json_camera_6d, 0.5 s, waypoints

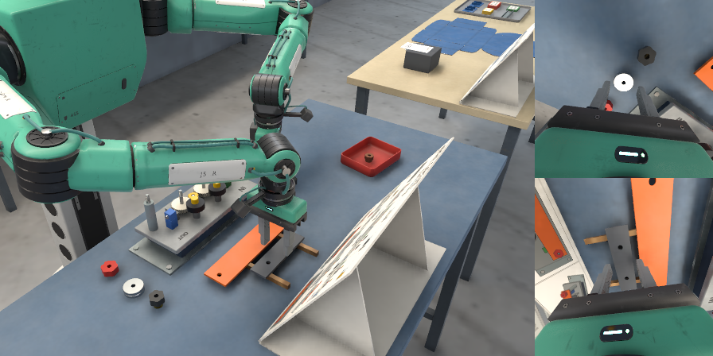R 18 134 970, 1 82 57, -81 -33 48, 46. L 5 -33 1214, 1 82 58, -18 57 -80, 50. Base. Camera 713, -1 -82 -57
{"right": {"position": [0.018, 0.134, 0.970], "rotation": [-0.582, 0.469, -0.665, -0.813, -0.326, 0.482], "gripper": 0.046}, "left": {"position": [0.005, -0.033, 1.214], "rotation": [0.984, 0.092, -0.152, -0.178, 0.569, -0.803], "gripper": 0.050}, "base": [0.000, 0.000, 0.000]}

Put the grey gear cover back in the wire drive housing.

{"right": {"position": [0.024, 0.154, 0.989], "rotation": [-0.583, 0.467, -0.665, -0.812, -0.328, 0.482], "gripper": 0.046}, "left": {"position": [0.005, -0.033, 1.214], "rotation": [0.984, 0.092, -0.152, -0.178, 0.569, -0.803], "gripper": 0.050}, "base": [0.000, 0.000, 0.000]}
